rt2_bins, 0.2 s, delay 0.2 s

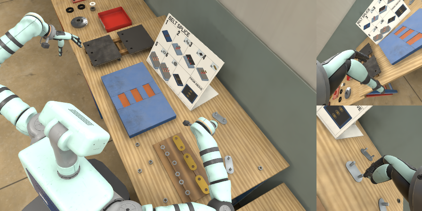R 613 -204 908, -1 0 -100, 100 -6 -1, 0, tips 12 45 98, 17 36 101, 4 45 102. L 420 482 1102, 0 0 -100, -99 17 0, 81, tips 13 10 103, 18 -89 104, 3 -90 105. Base. Camera 89 -381 1887, 41 38 -83, 68 -73 0

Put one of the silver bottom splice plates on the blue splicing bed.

0 133 135 128 129 129 109 161 128 128 128 127 129 128 127 132 129 128 128 128 128 128 128 0 128 128 128 128 128 128 128 128 128 128 128 128
